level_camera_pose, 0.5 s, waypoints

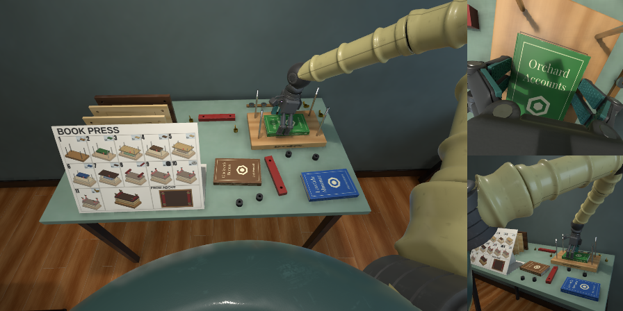R 193 670 701, -16 99 -1, -6 0 100, 112. Head -14 52. Camera 722, 0 78 62, 100 0 0
R548667425484599499494500600112 E500500

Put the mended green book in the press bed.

R548667425502600500494500600112
